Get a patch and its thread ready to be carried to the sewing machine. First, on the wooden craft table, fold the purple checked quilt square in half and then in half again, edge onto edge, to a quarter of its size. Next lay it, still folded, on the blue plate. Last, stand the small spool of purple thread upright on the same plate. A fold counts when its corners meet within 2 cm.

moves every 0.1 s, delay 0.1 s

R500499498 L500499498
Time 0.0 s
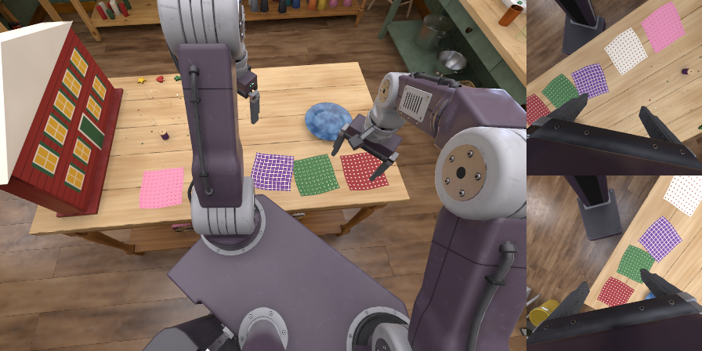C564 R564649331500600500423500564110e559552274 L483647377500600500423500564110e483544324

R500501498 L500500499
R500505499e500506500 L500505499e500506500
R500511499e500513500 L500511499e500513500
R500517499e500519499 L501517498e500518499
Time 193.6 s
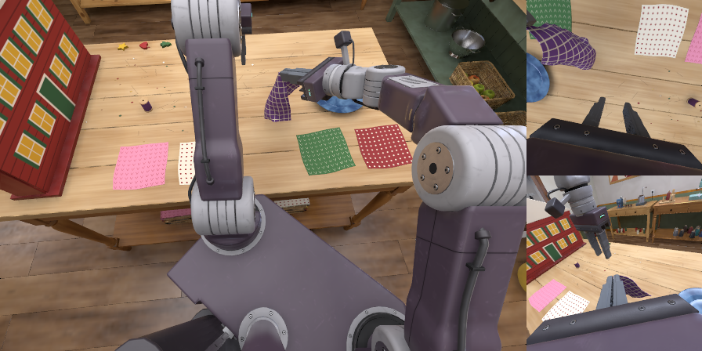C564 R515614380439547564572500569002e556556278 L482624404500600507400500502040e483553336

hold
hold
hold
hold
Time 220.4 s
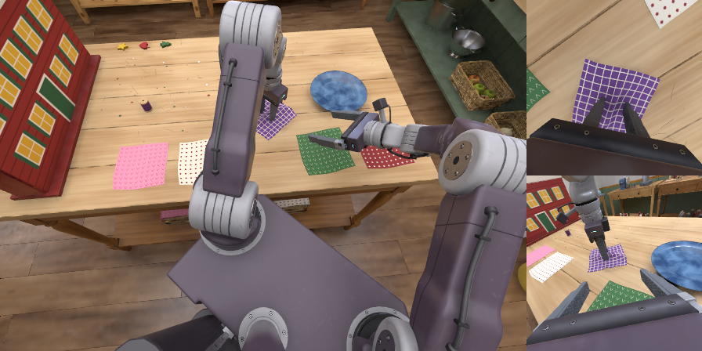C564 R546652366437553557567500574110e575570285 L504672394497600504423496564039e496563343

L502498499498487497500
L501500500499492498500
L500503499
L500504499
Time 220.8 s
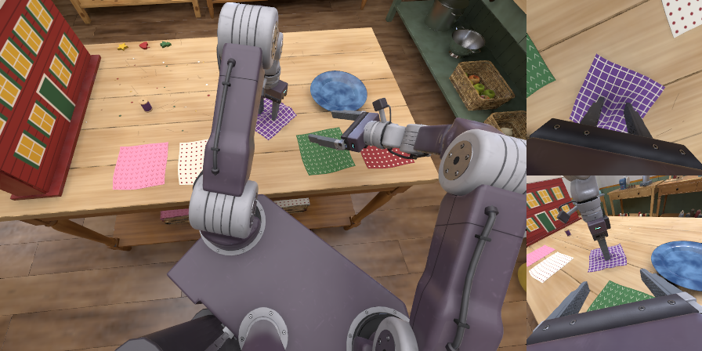C564 R546652366437553557567500574110e575570285 L505672394500600501414500550044e495565344

L500503499
hold
hold
hold
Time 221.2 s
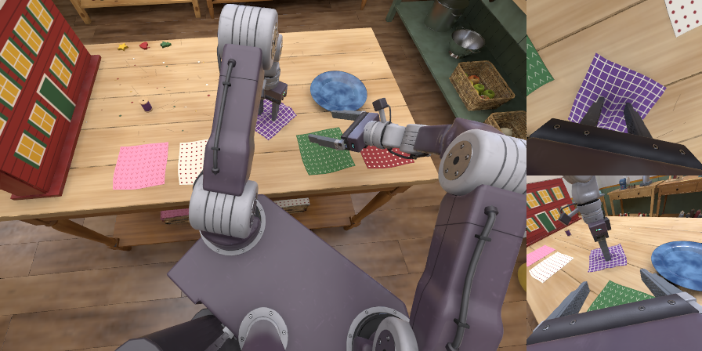C564 R546652367437553557567500574110e575570286 L505673394500600501414500550044e495565345

L500499499
L501497498500500500503
L502497498500500500503
L502498497501500500503
L502501498
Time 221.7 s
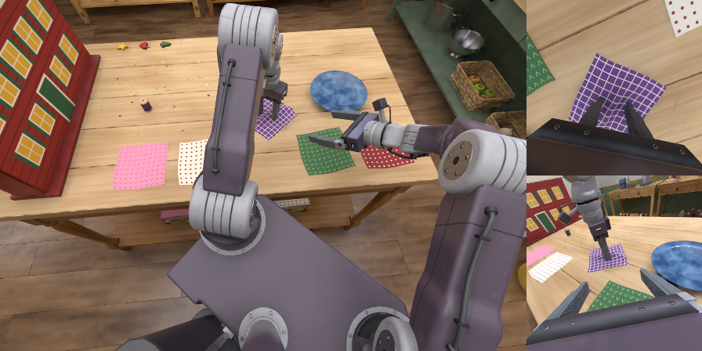C564 R546652366437553556567500574110e575570285 L505673394500600500414500550047e495565344

L501503498
L500503499
L500502499500500500497
hold
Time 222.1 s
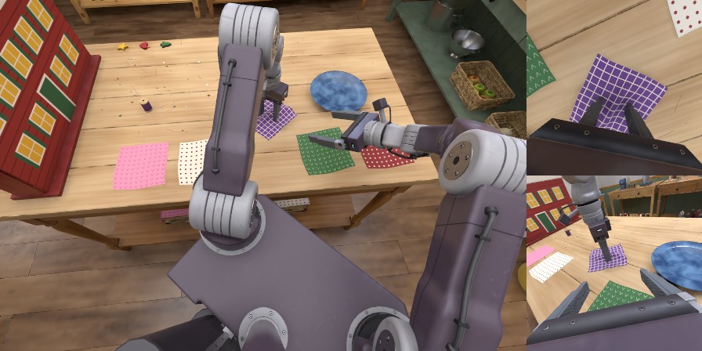C564 R546652367437553557567500574110e575570286 L506673394501600501414500550047e495565345

hold
hold
hold
L499502498500500501492
L499502498500500501490
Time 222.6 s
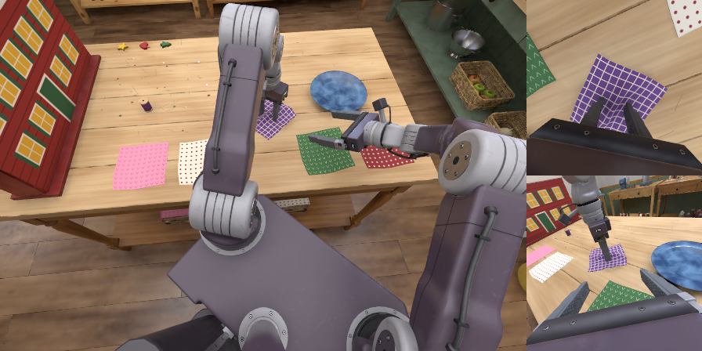C564 R546652367437553557567500574110e575570286 L506673394501600501414500550036e495565345

L499502498500500500490
L499502499500500500490
L499502499500500500491
hold
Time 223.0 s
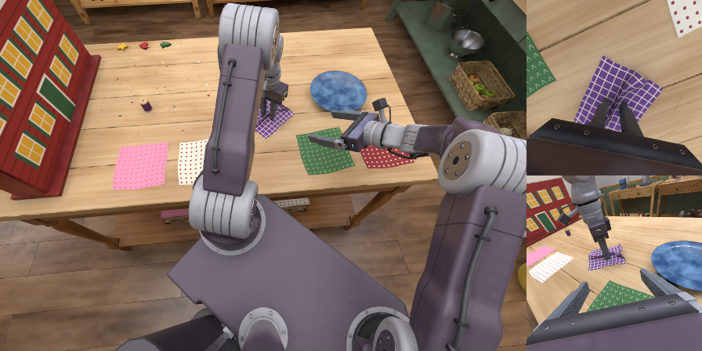C564 R546652367437553557567500574110e575570286 L506673394501600501414500550018e495565345

hold
L500502499
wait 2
L500500499
L500498499500501500497
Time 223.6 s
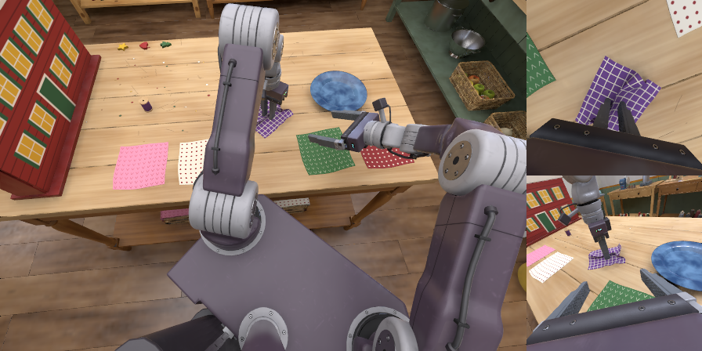C564 R546652367437553557567500574110e575570286 L506673394501600501414500550018e495565345

L500498499500504500500
L499497499500508500494
L499498498501515501497
L500498498501520501497
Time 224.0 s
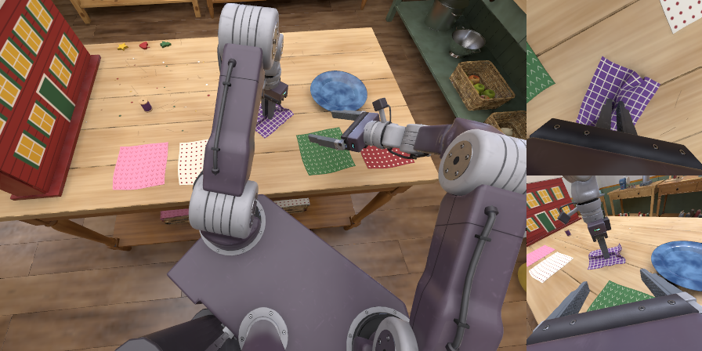C564 R546652366437553557567500574110e575570285 L505673394500600501421500561012e495564344

L500498499500514500500
hold
L500499499
L500499498500500500495
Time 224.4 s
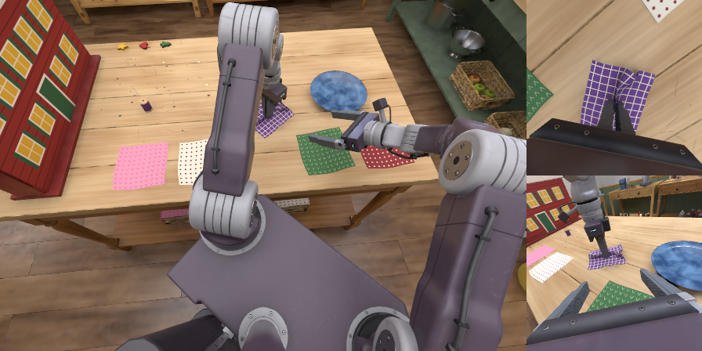C564 R546652366437553557567500574110e575570285 L505672394500600501429500570008e495564344

L500498498
L500497499
hold
L500498499
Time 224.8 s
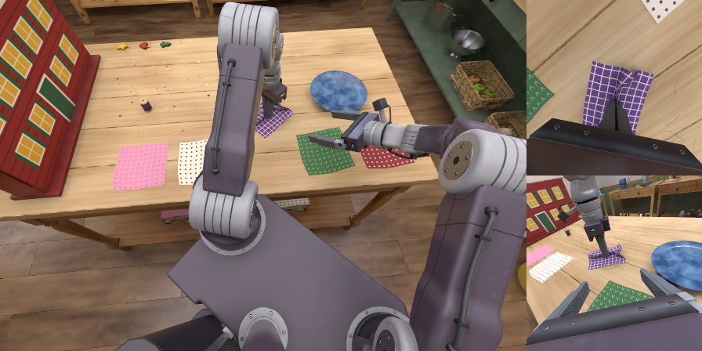C564 R546652366437553557567500574110e575570285 L505672394500600501429500570002e495564344

L500498499
hold
L501498499
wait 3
L499493499
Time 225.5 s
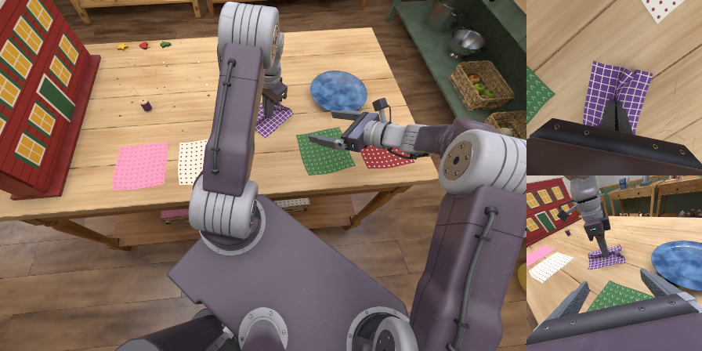C564 R546652366437553557567500574110e575570285 L505671394500600501429500570002e495564344

L499486499
L498479499
L497475500
L496475503
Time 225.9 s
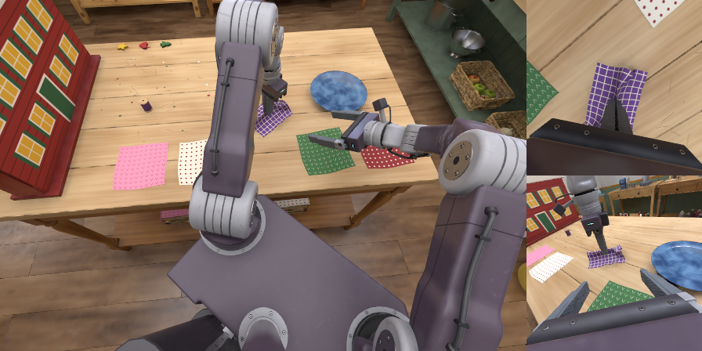C564 R546652366437553557567500574110e575570285 L505665394500600501429500570002e494560341

L495479504
L497487502
L499495501
hold
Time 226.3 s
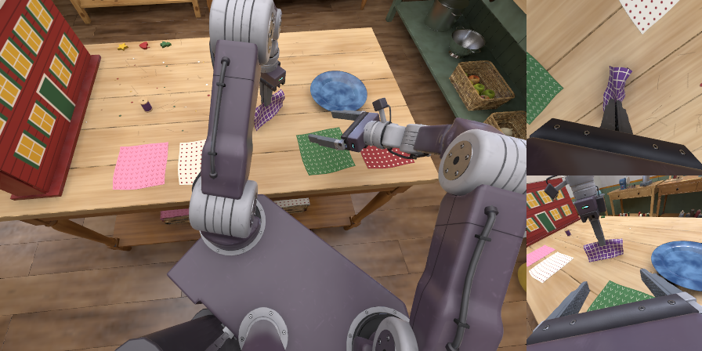C564 R546652366437553557567500574110e575570285 L503658396500600501429500570002e493559340

hold
hold
hold
hold
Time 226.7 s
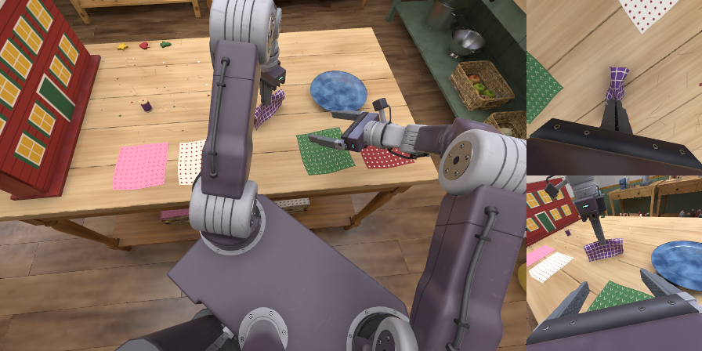C564 R546652366437553557567500574110e575570285 L503658396500600501429500570002e493559340

hold
hold
hold
hold
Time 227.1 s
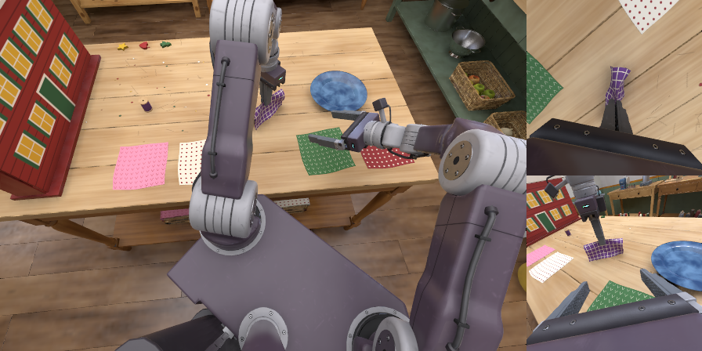C564 R546652366437553557567500574110e575570285 L503658396500600501429500570002e493559340

hold
L498495500
L495492503
L491495507
L488502510
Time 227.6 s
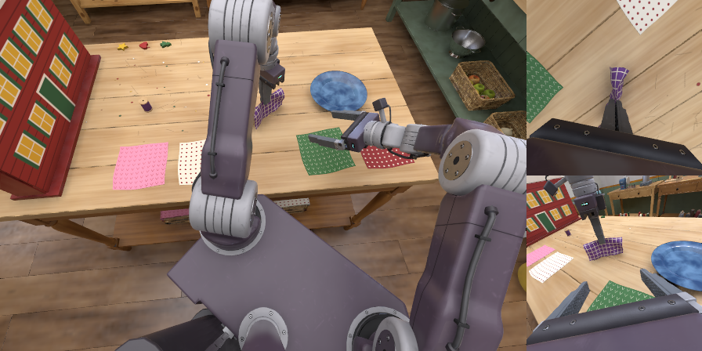C564 R546652366437553557567500574110e575570285 L502657397500600501429500570002e492559340

L486507514
L484509515
L484512515499500499500
L484516515498500497500
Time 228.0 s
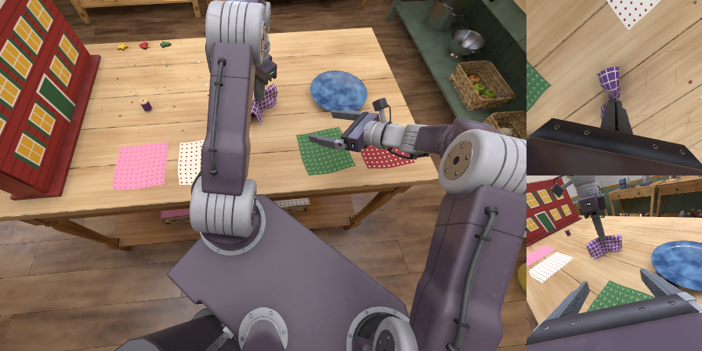C564 R546652366437553557567500574110e575570285 L497659402501600500429500570002e490564344

L485519514497500496500
L486521513496500495500
L489518510496500495500
L493512507497500496500
